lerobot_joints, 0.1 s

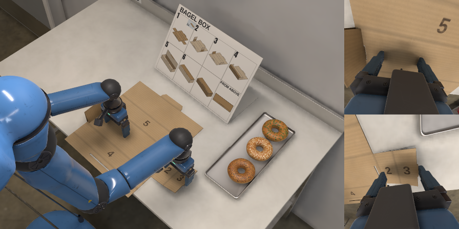R joints 9 7 83 2 -91 -7, 477 -269 49, 1 3 -100, -2 -100 -3, 90. L joints -22 14 68 0 -82 22, 483 52 15, 0 0 -100, -1 -100 0, 94. Torso joints 816. Base. Camera -57 -720 1356, 44 39 -81, 67 -74 0
{"right_j1.pos": 8.6, "right_j2.pos": 7.4, "right_j3.pos": 83.2, "right_j4.pos": 2.0, "right_j5.pos": -90.6, "right_j6.pos": -7.5, "right_grip.pos": 96, "left_j1.pos": -21.9, "left_j2.pos": 14.4, "left_j3.pos": 67.5, "left_j4.pos": 0.1, "left_j5.pos": -82.0, "left_j6.pos": 21.6, "left_grip.pos": 100, "t1.pos": 816.4, "forward.pos": 0.0, "left.pos": 0.0, "turn_left.pos": 0.0}

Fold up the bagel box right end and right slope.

{"right_j1.pos": 8.0, "right_j2.pos": 7.6, "right_j3.pos": 84.4, "right_j4.pos": 2.5, "right_j5.pos": -92.2, "right_j6.pos": -6.8, "right_grip.pos": 94, "left_j1.pos": -21.7, "left_j2.pos": 14.7, "left_j3.pos": 65.9, "left_j4.pos": 0.2, "left_j5.pos": -80.8, "left_j6.pos": 21.3, "left_grip.pos": 100, "t1.pos": 815.9, "forward.pos": 0.0, "left.pos": 0.1, "turn_left.pos": 0.0}
